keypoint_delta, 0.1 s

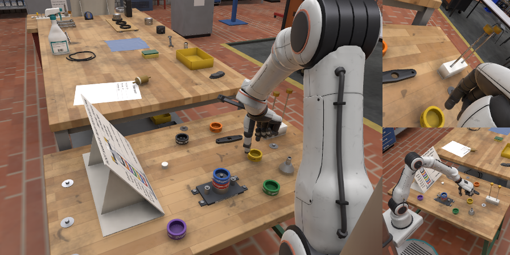R 252 625 862, -1 100 -2, 58 2 81, 46, tips 21 20 177, 21 113 178, 9 62 105, -14 57 94, -30 55 84. Base. Camera 725, 2 55 84, 100 -3 0

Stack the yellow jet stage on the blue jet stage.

R518517522504502509501500499t500500500i500500500m500500500r500500500l500500500
